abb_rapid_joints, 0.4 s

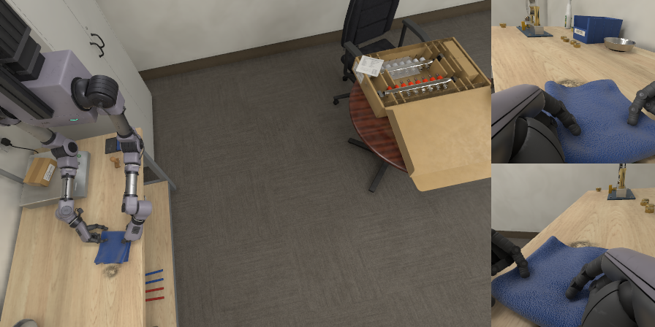R joints -3 -9 82 39 -48 -14, 431 -56 23, -6 63 -77, 100 10 0, 28, tips 15 17 125, 23 76 125, 5 43 74, -11 40 66, -27 38 59. L joints -1 -8 80 40 -48 -15, 444 60 23, -7 -63 -77, -99 11 0, 28, tips 15 -17 125, 23 -77 126, 5 -43 75, -11 -40 66, -27 -37 60. Torso joints 719. Base. Camera 776 785 1386, -45 -5 -89, 7 99 -9
T_ROB_R: MoveAbsJ [-3.2,-8.9,81.8,38.9,-47.9,-14.1], vmax, fine, tool0;
T_ROB_R: g_MoveTo 28.3;
T_ROB_R: Set_thumb [15.1,16.7,124.7];
T_ROB_R: Set_index [23.1,76.5,125.5];
T_ROB_R: Set_middle [5.0,43.5,74.0];
T_ROB_R: Set_ring [-11.3,40.3,65.7];
T_ROB_R: Set_little [-27.0,37.6,59.2];
T_ROB_L: MoveAbsJ [-0.8,-8.0,79.5,39.8,-48.1,-14.5], vmax, fine, tool0;
T_ROB_L: g_MoveTo 28.3;
T_ROB_L: Set_thumb [14.9,-16.6,124.5];
T_ROB_L: Set_index [23.1,-76.5,126.0];
T_ROB_L: Set_middle [5.0,-43.2,74.6];
T_ROB_L: Set_ring [-11.3,-40.1,65.9];
T_ROB_L: Set_little [-27.0,-37.5,59.8];
Set_torso [718.7];
Set_base [0.0,0.0,0.0];

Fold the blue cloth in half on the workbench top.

T_ROB_R: MoveAbsJ [-3.0,-8.8,81.1,39.1,-47.5,-14.5], vmax, fine, tool0;
T_ROB_R: Set_thumb [15.2,16.6,124.7];
T_ROB_R: Set_index [22.9,76.3,125.4];
T_ROB_R: Set_middle [5.0,43.6,73.8];
T_ROB_R: Set_ring [-11.5,40.0,65.6];
T_ROB_R: Set_little [-27.3,37.5,59.3];
T_ROB_L: MoveAbsJ [-0.6,-7.9,78.8,40.2,-47.7,-15.0], vmax, fine, tool0;
T_ROB_L: g_MoveTo 28.1;
T_ROB_L: Set_thumb [15.0,-16.4,124.5];
T_ROB_L: Set_index [22.9,-76.6,125.9];
